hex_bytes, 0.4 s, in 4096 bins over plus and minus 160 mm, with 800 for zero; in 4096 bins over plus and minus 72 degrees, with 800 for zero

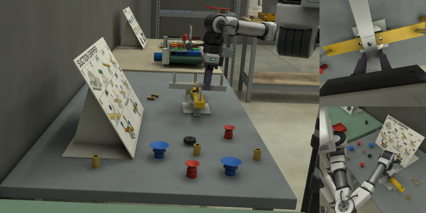R 185 351 1341, -7 100 1, 3 0 100, 32. Base. Camera 452, 1 31 95, 100 -3 0

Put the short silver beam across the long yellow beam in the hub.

7FB7FB88A800800800FFF800800800
